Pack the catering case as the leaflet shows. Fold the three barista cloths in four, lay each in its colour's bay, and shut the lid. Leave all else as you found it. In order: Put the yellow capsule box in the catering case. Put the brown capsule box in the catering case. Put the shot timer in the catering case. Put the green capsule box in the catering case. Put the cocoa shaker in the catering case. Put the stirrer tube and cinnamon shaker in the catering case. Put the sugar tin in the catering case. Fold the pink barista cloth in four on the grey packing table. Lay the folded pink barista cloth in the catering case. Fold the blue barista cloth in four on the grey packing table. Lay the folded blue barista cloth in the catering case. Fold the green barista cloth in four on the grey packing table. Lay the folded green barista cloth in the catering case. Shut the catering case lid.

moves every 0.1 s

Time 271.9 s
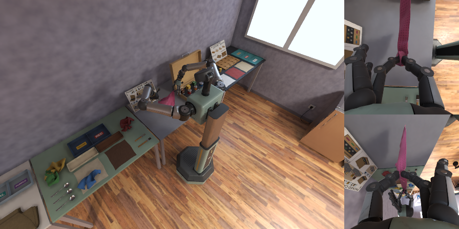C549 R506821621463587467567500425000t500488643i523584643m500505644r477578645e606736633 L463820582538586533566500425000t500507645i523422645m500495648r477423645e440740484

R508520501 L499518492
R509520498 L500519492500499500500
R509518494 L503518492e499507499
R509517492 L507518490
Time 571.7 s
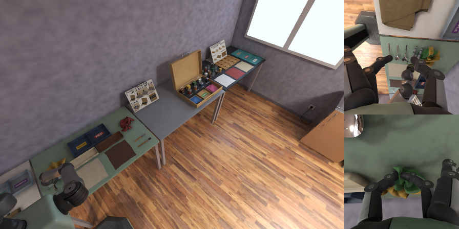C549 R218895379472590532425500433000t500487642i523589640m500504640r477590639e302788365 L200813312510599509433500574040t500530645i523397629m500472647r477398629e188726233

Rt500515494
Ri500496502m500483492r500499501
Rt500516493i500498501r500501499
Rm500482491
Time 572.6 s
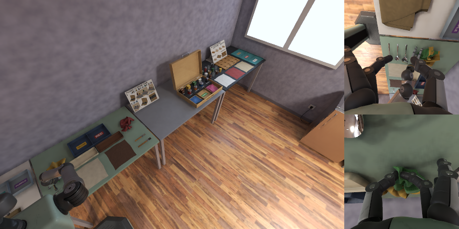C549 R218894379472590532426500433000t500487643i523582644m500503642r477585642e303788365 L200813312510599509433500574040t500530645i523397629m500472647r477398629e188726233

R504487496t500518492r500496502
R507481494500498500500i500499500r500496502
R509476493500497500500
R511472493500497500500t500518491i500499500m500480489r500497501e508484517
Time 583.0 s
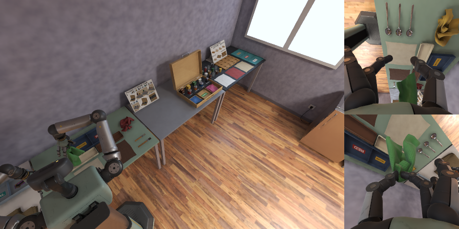C549 R292781410479598503487500401000t500488644i523577645m500504642r477578645e379702420 L249813355510599509433500574040t500530645i523397629m500472647r477398629e234726275

B499441499
B499439499
B499436500
B499436499
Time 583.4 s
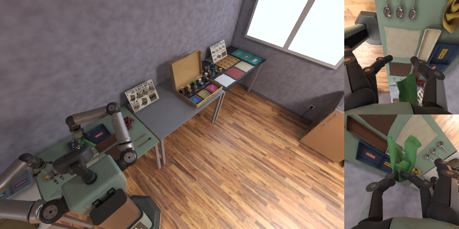C549 R313781428479598503486500401000t500488644i523577645m500504642r477578645e399702438 L270813373510599509433500575040t500530645i523397629m500472647r477398629e254726293

B499434499
B499432499
B499430499
B499429499
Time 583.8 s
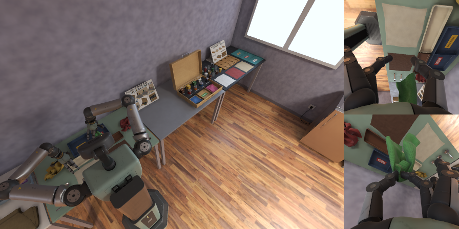C549 R336781448479598503486500401000t500488644i523577645m500504642r477578645e422702457 L293813393510599509434500575040t500530645i523397629m500472647r477398629e277726312

B499429499
B499428499
B499427499
B499426499
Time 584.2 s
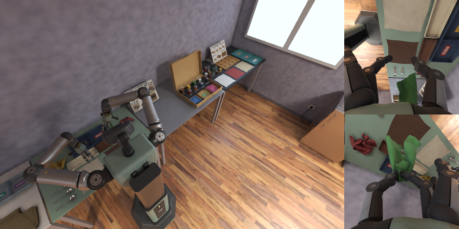C549 R361781469479598503486500401000t500488644i523577645m500504642r477578645e447702478 L317813415510599509434500575040t500530645i523397629m500472647r477398629e301726333

B499424498
B499425498
B498424499
B498425499
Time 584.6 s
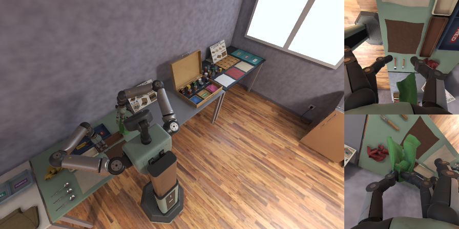C549 R388781492479598503485500401000t500488644i523577645m500504642r477578645e473702499 L343813437510599509434500575040t500530645i523397629m500472647r477398629e326726356

B499425499
B499424499
B499424499
B499425499
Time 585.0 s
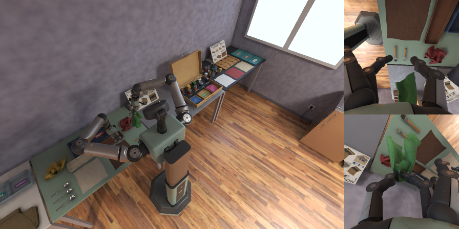C549 R413781513479598504485500401000t500488644i523577645m500504642r477578645e499702521 L369813459510599509434500575040t500530645i523397629m500472647r477398629e352726378

B499426499
B499427499
B499428499
B499429499
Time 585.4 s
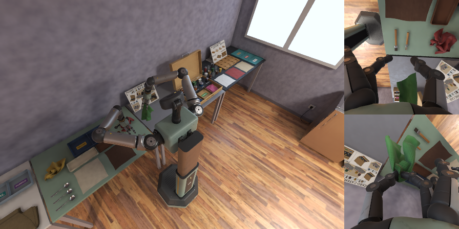C549 R439781534479598504485500401000t500488644i523577645m500504642r477578645e524702542 L394813480510599509435500576040t500530645i523397629m500472647r477398629e377726399

B499431499
B499432499
B499432499
B499435499
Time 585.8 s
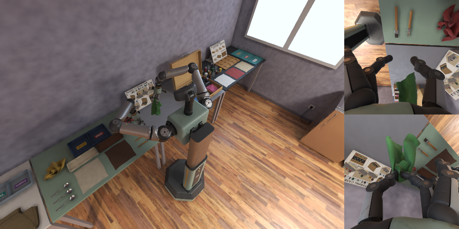C549 R462781554479598504484500401000t500488644i523577645m500504642r477578645e548702561 L417813500510599509435500576040t500530645i523397629m500472647r477398629e400726419

B499437499
B499437499
B499439499
B499443499
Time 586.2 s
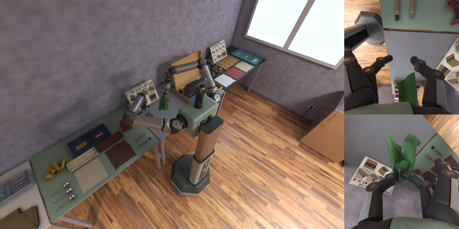C549 R483781571479598504484500401000t500488644i523577645m500504642r477578645e569702579 L438813517510599509435500576040t500530645i523397629m500472647r477398629e421726437

B499445499
B499447499
B499450499
B499452499
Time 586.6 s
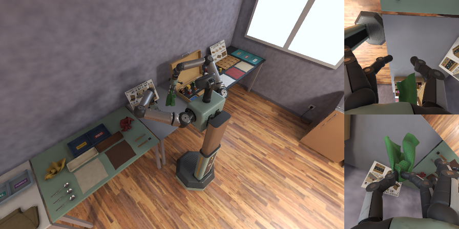C549 R501781586479598504484500401000t500488644i523577645m500504642r477578645e588702593 L456813532510599509435500576040t500530645i523397629m500472647r477398629e439726452

B499454500
B500457499
B500460499
B499464499
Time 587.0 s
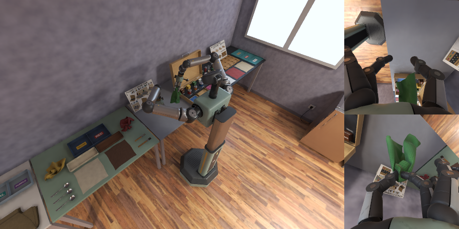C549 R516781598479598504484500401000t500488644i523577645m500504642r477578645e603702606 L471813544510599509435500576040t500530645i523397629m500472647r477398629e454726464

B499466500
B500469500
B500472500
B499476499
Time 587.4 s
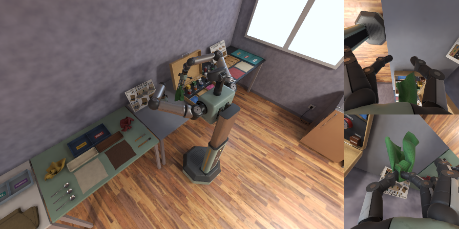C549 R526781606479598504483500401000t500488644i523577645m500504642r477578645e613702614 L481813552510599509436500576040t500530645i523397629m500472647r477398629e464726473

B499479499
B500482500
B500485500
B500489500
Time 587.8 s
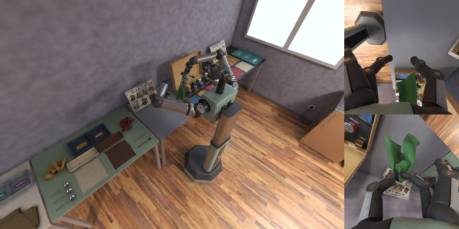C549 R532781611479598504483500401000t500488644i523577645m500504642r477578645e620702619 L487813557510599509436500577040t500530645i523397629m500472647r477398629e471726479

B500492500
hold
hold
hold
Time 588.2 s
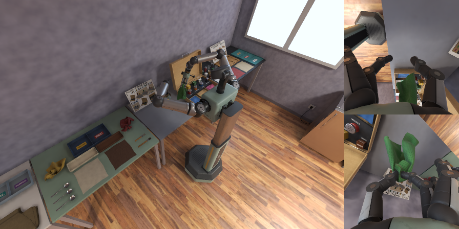C549 R533781612479598504483500401000t500488644i523577645m500504642r477578645e622702621 L488813558510599509436500577040t500530645i523397629m500472647r477398629e472726480

hold
hold
hold
hold
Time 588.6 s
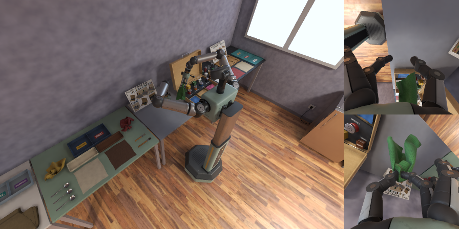C549 R533781611479598504483500401000t500488644i523577645m500504642r477578645e621702621 L488813558511599509436500577040t500530645i523397629m500472647r477398629e472726480

hold
hold
hold
hold
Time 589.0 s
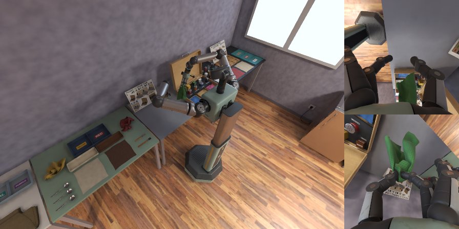C549 R533781611479598504483500401000t500488644i523577645m500504642r477578645e622702621 L488813558511599509436500577040t500530645i523397629m500472647r477398629e472726480

hold
hold
hold
hold
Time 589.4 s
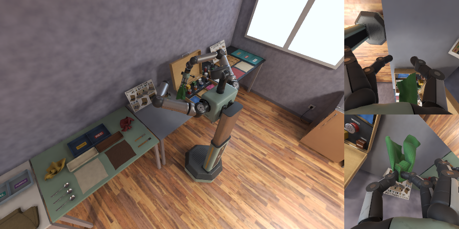C549 R533781612479598504483500401000t500488644i523577645m500504642r477578645e622702621 L488813558511599509436500577040t500530645i523397629m500472647r477398629e472726480

hold
hold
hold
hold
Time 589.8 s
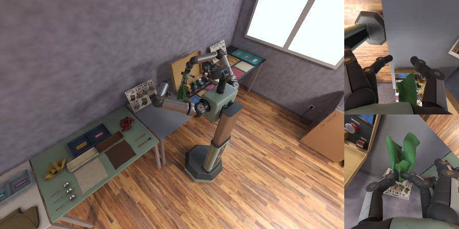C549 R533781612479598504483500401000t500488644i523577645m500504642r477578645e622702621 L488813558511599509436500577040t500530645i523397629m500472647r477398629e472726480

hold
hold
hold
hold
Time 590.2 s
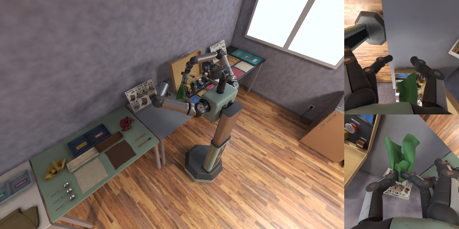C549 R533781612479598504483500401000t500488644i523577645m500504642r477578645e622702621 L488813558511599509436500577040t500530645i523397629m500472647r477398629e472726480

hold
hold
hold
hold
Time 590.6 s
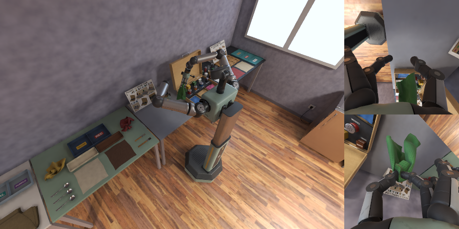C549 R533781612479598504483500401000t500488644i523577645m500504642r477578645e622702621 L488813558511599509436500577040t500530645i523397629m500472647r477398629e472726480

hold
hold
hold
hold
